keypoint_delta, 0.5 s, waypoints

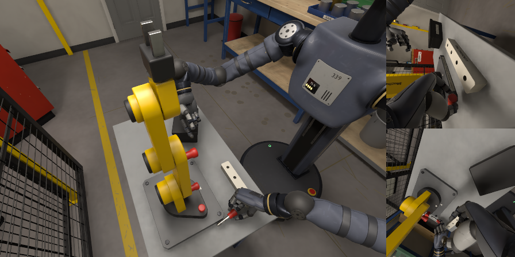R -26 512 412, 35 17 -92, -10 98 14, 25, tips 15 19 124, 15 75 125, 6 44 74, -10 40 66, -22 39 59. L 113 689 188, -53 78 -34, 54 0 -84, 9, tips 15 -29 124, 15 -62 125, 7 -43 67, -10 -40 60, -21 -40 54. Camera 726, -3 77 64, 100 4 0

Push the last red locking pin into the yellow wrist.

R500500500501496499500505500t500500500i500500500m501501499r500500500l500500500 L500475500490501515500499500t501486496i502515495m500499496r500498496l500499498
